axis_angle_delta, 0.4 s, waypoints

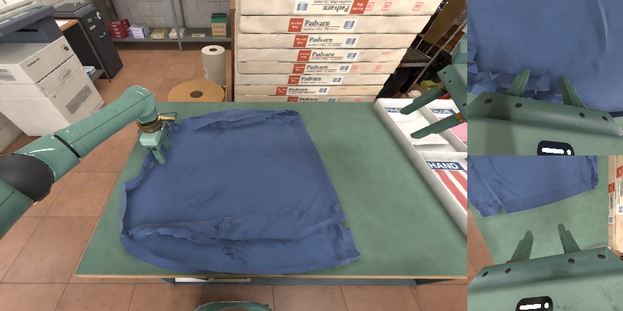R 466 -382 1081, 27 25 -93, 96 1 28, 50. L 589 241 838, 0 -4 -100, -100 1 0, 60. Base. Head 0 50. Camera 154 0 1343, 64 0 -77, 0 -100 0

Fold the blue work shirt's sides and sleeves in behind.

right position: 0.0 0.0 0.0
left position: 0.1 0.0 -0.4; rotation: 0.90 -0.41 -0.13 0.2
base: 0.0 0.0 0.0
